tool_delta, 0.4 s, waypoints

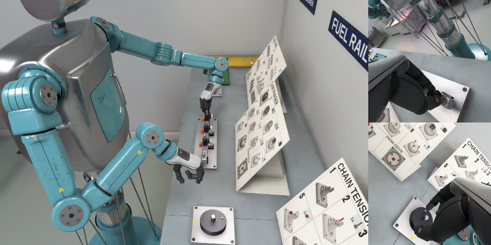R -20 681 627, 0 100 0, 100 0 -9, 22, tips 15 21 124, 15 73 125, 6 43 74. L 68 759 1150, 1 100 -1, 57 0 82, 3, tips 17 -34 124, 16 -60 125, 6 -45 63. Base. Camera 1704, -3 58 81, 100 6 0

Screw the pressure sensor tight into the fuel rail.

R500500500500500500501t500500500i500500500m500500500 L498499498501501547497t499486495i502512496m500500500 B500500500
